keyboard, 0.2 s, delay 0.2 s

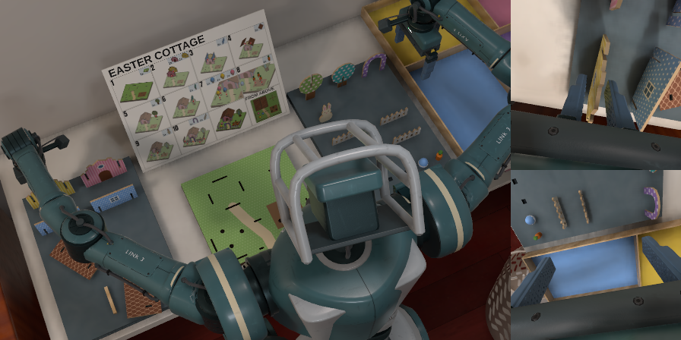R 316 1367 1031, 0 100 0, -41 0 91, 110. L -568 1528 782, 0 100 0, 41 0 -91, 24. Base. Camera 1614, -4 88 47, 100 4 0

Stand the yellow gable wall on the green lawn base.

L> x24
